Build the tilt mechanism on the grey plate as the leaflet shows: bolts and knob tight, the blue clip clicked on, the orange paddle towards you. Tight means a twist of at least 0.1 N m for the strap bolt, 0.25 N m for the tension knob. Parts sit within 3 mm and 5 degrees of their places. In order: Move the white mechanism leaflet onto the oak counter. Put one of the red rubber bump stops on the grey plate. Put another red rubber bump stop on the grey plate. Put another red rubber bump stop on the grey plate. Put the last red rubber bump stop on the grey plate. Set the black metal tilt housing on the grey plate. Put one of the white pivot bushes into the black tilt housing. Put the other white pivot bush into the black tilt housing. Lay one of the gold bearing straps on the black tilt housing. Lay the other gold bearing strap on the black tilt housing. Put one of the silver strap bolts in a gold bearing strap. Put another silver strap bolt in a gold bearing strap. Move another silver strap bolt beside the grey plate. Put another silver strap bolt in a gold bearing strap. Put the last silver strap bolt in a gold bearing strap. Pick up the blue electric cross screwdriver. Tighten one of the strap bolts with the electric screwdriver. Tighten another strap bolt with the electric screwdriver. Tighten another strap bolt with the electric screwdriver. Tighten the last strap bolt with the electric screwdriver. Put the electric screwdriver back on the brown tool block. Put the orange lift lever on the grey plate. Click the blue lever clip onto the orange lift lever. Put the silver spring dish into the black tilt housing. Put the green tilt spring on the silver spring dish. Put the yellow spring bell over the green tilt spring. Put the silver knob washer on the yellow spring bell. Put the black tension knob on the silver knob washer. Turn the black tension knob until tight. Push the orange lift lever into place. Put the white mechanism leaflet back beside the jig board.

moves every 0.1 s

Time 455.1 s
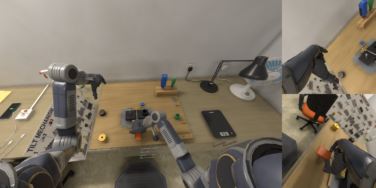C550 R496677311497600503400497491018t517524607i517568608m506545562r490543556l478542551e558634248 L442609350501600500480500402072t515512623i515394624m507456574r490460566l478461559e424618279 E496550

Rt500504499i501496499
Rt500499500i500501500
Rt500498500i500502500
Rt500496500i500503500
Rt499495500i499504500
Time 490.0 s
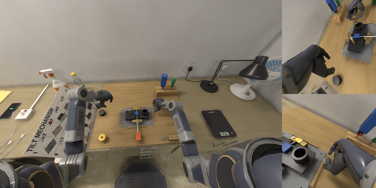C550 R525672361466594498481495598005t517531605i519558606m507545564r490543557l478541552e560633260 L445643350496600504441501419020t515478624i515429625m506457574r490460566l478461560e431629261 E496550

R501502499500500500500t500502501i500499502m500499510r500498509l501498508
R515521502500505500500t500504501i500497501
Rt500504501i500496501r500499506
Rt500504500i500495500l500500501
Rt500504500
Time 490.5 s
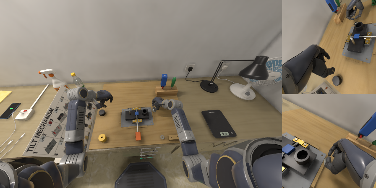C550 R525672361466594498482495598000t518536607i519553608m507544574r490540566l479539560e560633260 L445643350496600504441501419020t515478624i515429625m506457574r490460566l478461560e431629261 E496550

hold
Rt500500502i499502503
Rt500489511i497515513
Rt500473518i495536518
Rt498461515i495543512
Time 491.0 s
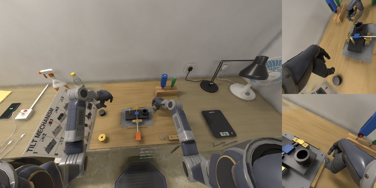C550 R526672361466594498482495598015t518527618i516569622m507544574r490540566l479539560e560633260 L445643350496600504441501419020t515478624i515429625m506457574r490460566l478461560e431629261 E496550

Rt498464506i499535502
Rt499479500i502518497
Rt499488497i502508498
hold
hold
